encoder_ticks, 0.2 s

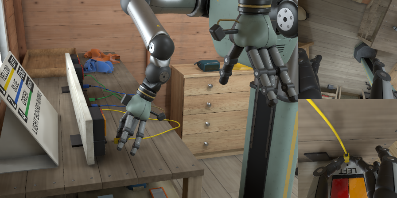R joints 95 -4 -114 91 -72 -26 102, 560 59 53, 51 -5 -86, 10 99 1, 9, tips 0 -16 144, 23 78 145, 0 11 147, -23 78 145. L joints -6 145 -5 108 -54 46 -145, 435 470 325, 0 0 -100, 0 -100 0, 126, tips 0 76 145, 23 -101 130, 0 -74 147, -23 -101 130. Torso joints 731. Base. Camera 889 1013 541, -38 -86 -34, -92 40 1
3128,2003,756,3086,1230,1753,3211,9,0,-16,144,23,78,145,0,11,147,-23,78,145,1977,3701,1991,3282,1439,2577,401,126,0,76,145,23,-101,130,0,-74,147,-23,-101,130,731,0,0,2048

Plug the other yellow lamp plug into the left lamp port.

3128,2005,757,3074,1236,1757,3197,0,0,-6,141,23,78,145,0,-5,140,-23,78,146,1977,3702,1991,3282,1439,2577,401,126,0,76,145,23,-103,129,0,-74,147,-23,-103,129,731,0,0,2048
